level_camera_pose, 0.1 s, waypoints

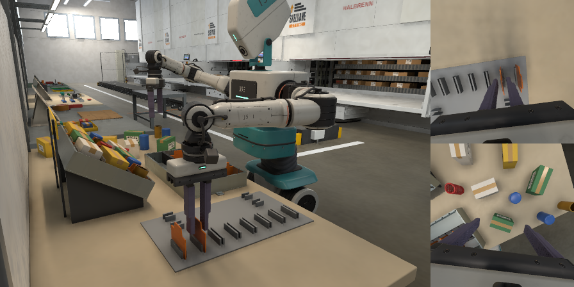R -283 222 1436, 0 100 0, 9 0 100, 128. L -39 364 631, 0 100 0, -86 -1 -52, 24. Base. Camera 1259, 0 25 97, 100 -1 0
R429555609500600500509500600128 L490591408500600500414499448024 B500500500

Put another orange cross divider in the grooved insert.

L490591408499600500414499448000
